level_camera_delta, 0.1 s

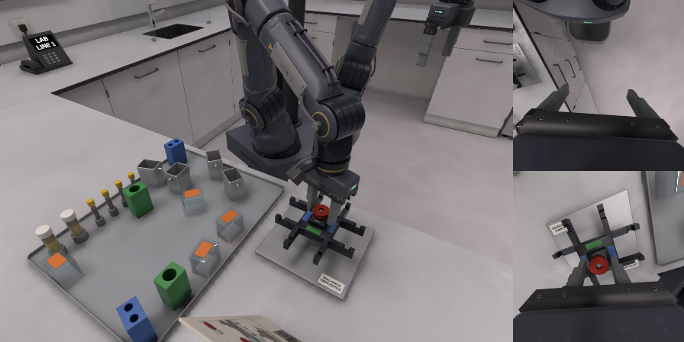R 128 464 443, 0 100 0, -65 0 76, 45. L 446 246 767, 0 100 0, 80 0 60, 110. Base. Camera 1471, -2 62 78, 100 2 0

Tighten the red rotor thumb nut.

R500500499500469500500 L500500500500500500500 B500500500
